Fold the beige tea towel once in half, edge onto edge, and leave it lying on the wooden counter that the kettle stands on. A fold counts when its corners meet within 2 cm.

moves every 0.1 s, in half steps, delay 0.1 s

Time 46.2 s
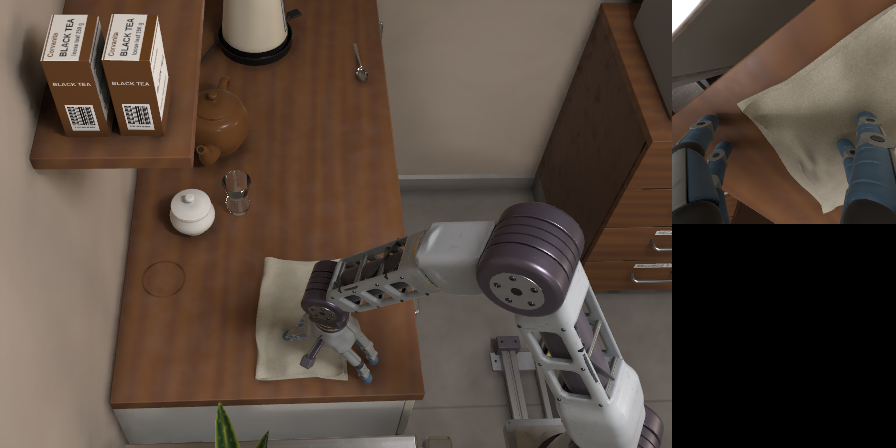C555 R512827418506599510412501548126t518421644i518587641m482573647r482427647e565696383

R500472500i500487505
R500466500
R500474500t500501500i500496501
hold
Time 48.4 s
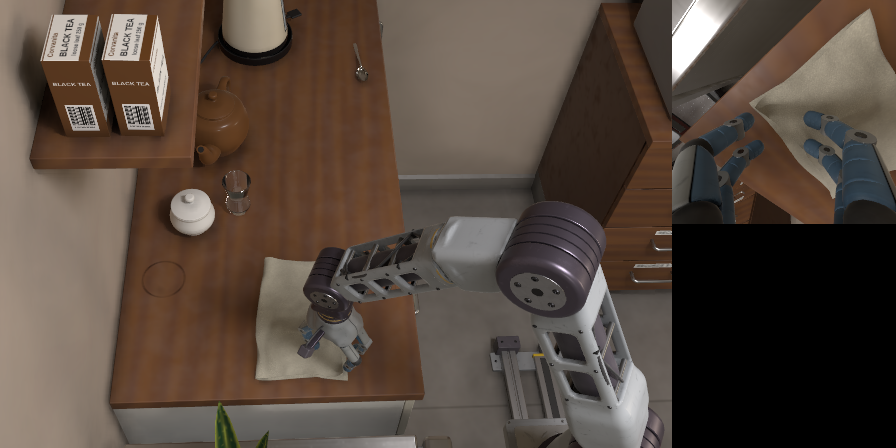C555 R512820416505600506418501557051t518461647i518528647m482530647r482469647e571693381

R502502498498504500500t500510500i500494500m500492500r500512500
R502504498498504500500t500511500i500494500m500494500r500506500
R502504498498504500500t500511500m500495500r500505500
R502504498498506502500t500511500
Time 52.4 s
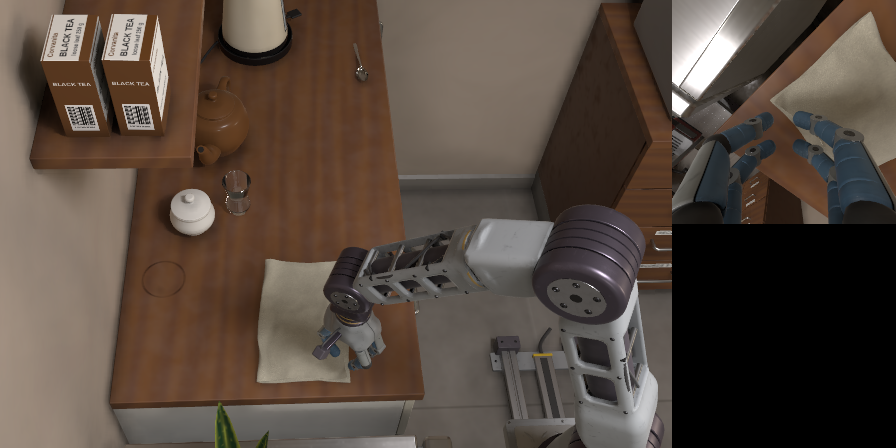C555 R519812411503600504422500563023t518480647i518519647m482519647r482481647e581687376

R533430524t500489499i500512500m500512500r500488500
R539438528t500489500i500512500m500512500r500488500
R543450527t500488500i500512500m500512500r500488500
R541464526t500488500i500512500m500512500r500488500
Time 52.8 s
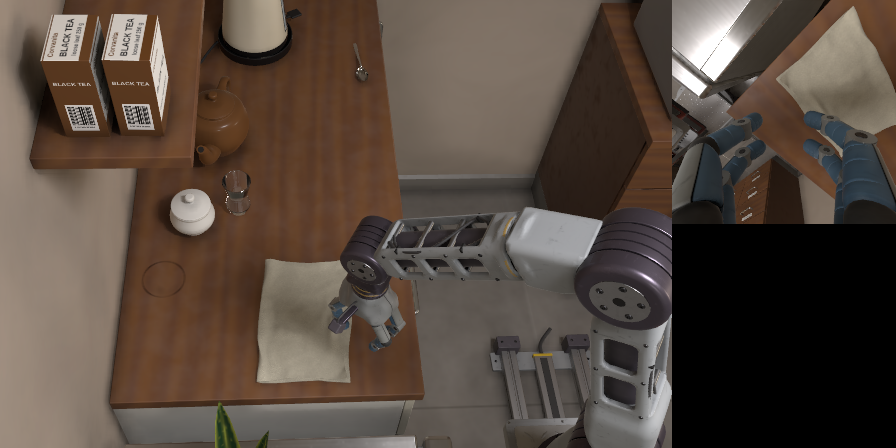C555 R526797415503600504422500563049t518467647i518532647m482532647r482468647e592683373

R532476520t500488500i500512500m500512500r500488500
R524484513t500489500i500512500m500512500r500488500
R513492507t500489500i500512500m500512500r500488500
Rt500489500i500512500m500512500r500488500
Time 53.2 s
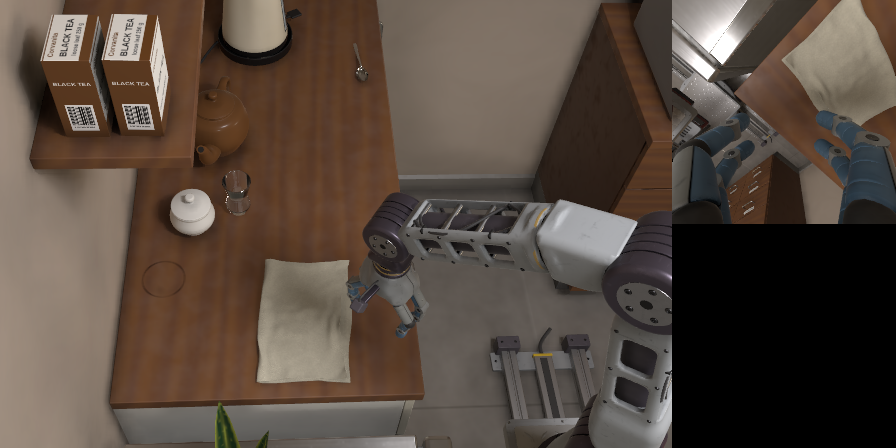C555 R533791420503600504422500563077t518453647i518546647m482546647r482454647e598682371

Rt500489500i500512500m500512500r500488500
Rt500488500i500512500m500512500r500488500
Rt500490500i500512500m500512500r500488500
Rt500488499i500512499m500512499r500488499
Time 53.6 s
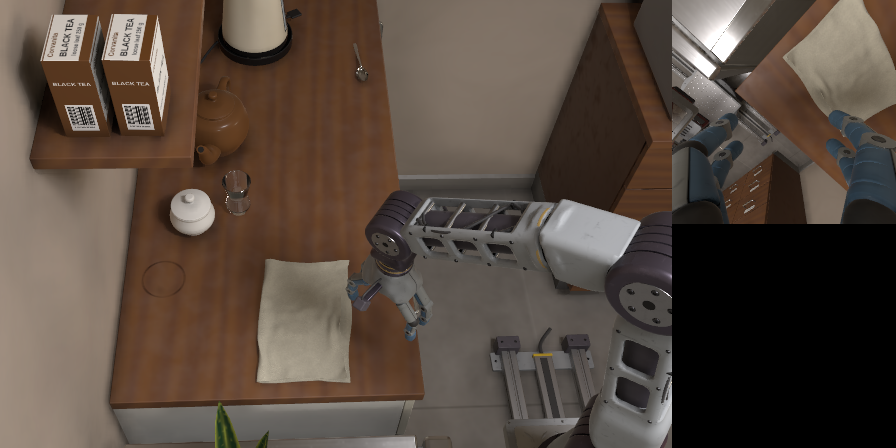C555 R533791420504600504422500563106t518439647i518560647m482561647r482439647e598682371

Ri500510499m500509499r500491499
Rt500494500
hold
hold
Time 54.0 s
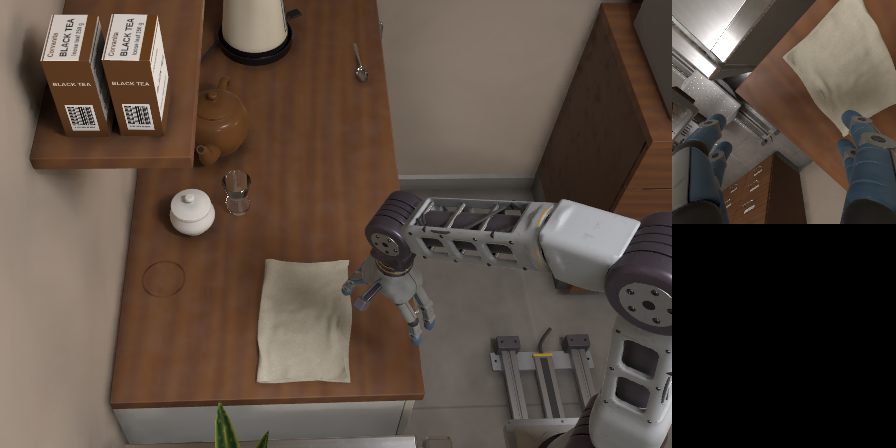C555 R533791420504600504422500563126t518427646i518574646m482573646r482427646e598682371

hold
hold
hold
hold
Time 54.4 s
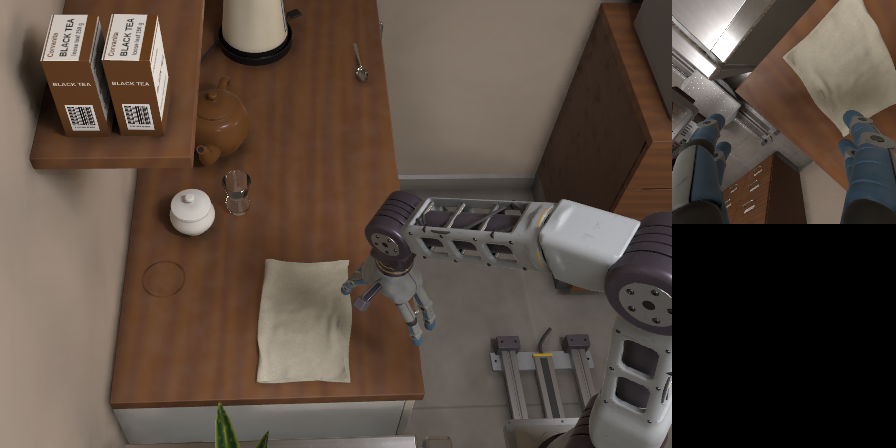C555 R533791420504600504422500563126t518426647i518574646m482574646r482426646e598682371

hold
hold
hold
hold
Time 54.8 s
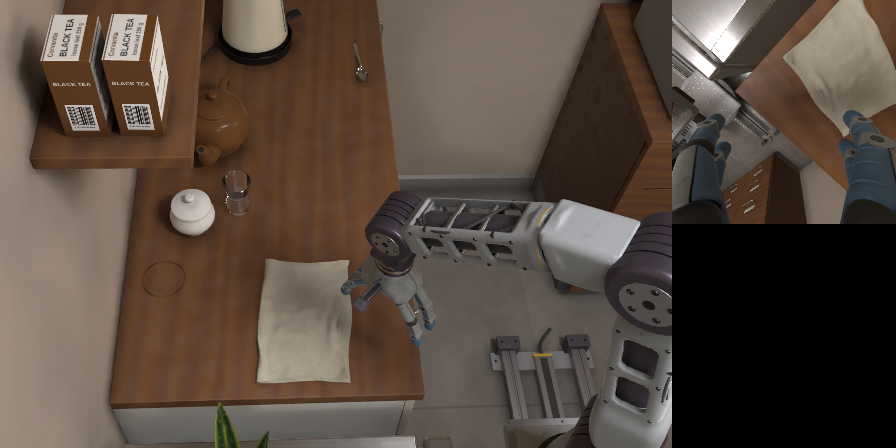C555 R533791420504600504422500563126t518426647i518574646m482574646r482426646e598682371

done
